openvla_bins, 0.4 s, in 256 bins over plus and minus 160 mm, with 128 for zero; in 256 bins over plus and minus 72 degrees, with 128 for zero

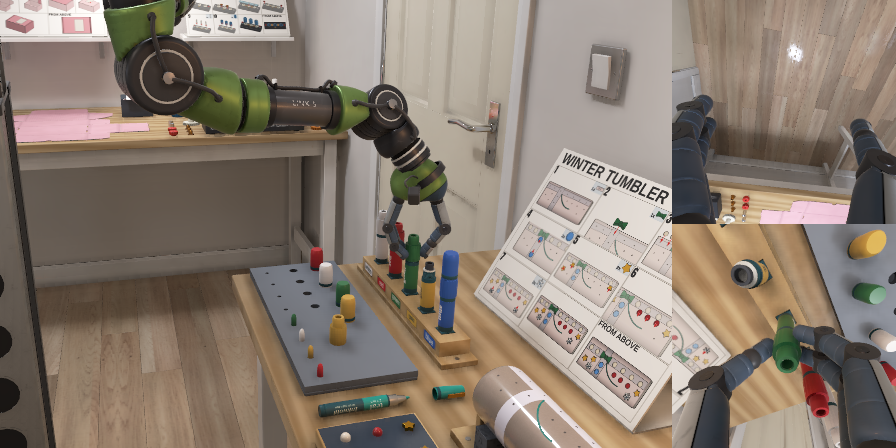R 130 41 1164, -2 94 33, -99 -6 10, 15, tips 0 -16 144, 12 17 146, -12 16 146. L -477 -364 1859, -2 94 33, -93 10 -35, 126, tips 0 75 145, 12 -74 147, -12 -74 147. Base. Camera 519, 2 -94 -33

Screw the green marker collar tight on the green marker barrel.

128 128 127 127 156 138 2 128 128 128 128 128 128 128 128 128 128 128 128 128 128 128 255 128 128 128 128 128 128 128 128 128 128 128 128
